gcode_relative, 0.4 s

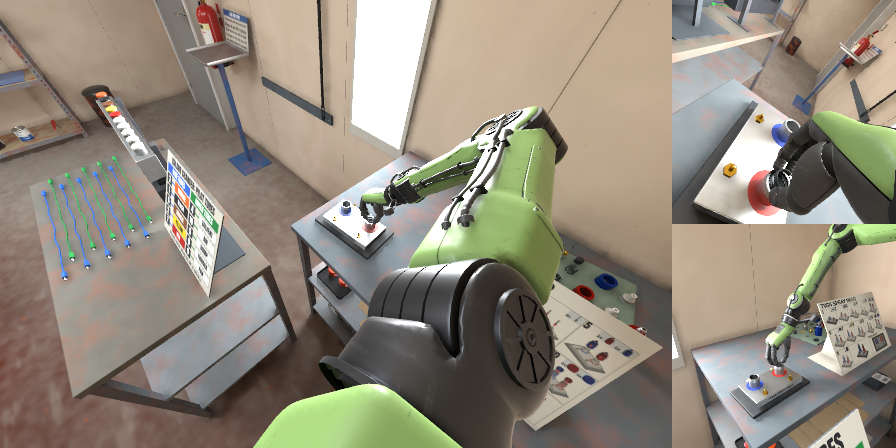R 359 -582 924, 0 0 -100, 98 -17 0, 20, tips 14 28 124, 23 61 125, 6 65 125, -10 43 57. Base. Head -52 50. Camera 98 -61 1573, 39 -51 -77, -79 -61 0

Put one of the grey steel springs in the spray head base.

G91 G1 X0.0 Y0.0 Z0.0 A0.0 B0.0 C0.0 S24.2
M100 (thumb) -0.2 -8.4 1.4
M100 (index) 0.8 6.7 1.2
M100 (middle) 0.0 6.1 1.2
